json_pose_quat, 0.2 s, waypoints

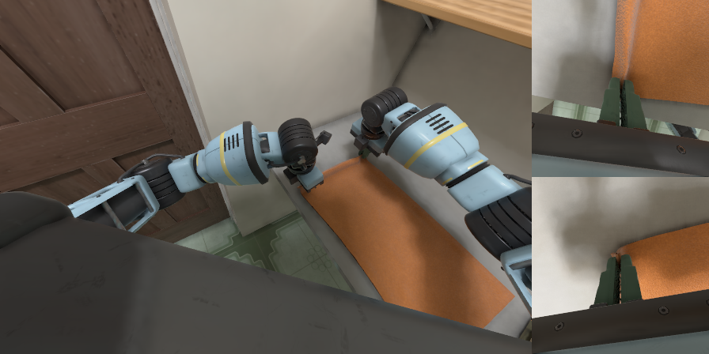R 669 -192 840, 23 -19 -96, -73 -68 -4, 4. L 504 -20 841, 21 -21 -95, -74 -68 -2, 4. Base. Head 14 55. Camera 181 18 1308, 56 14 -82, 24 -97 0
{"right": {"position": [0.669, -0.192, 0.840], "rotation": [0.042, 0.906, -0.396, 0.144], "gripper": 0.004}, "left": {"position": [0.504, -0.020, 0.841], "rotation": [0.054, 0.905, -0.398, 0.142], "gripper": 0.004}, "base": [0.000, 0.000, 0.000], "head": [0.246, 0.960]}

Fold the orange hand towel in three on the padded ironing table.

{"right": {"position": [0.662, -0.199, 0.852], "rotation": [0.033, 0.905, -0.398, 0.148], "gripper": 0.000}, "left": {"position": [0.498, -0.026, 0.853], "rotation": [0.048, 0.905, -0.399, 0.143], "gripper": 0.000}}
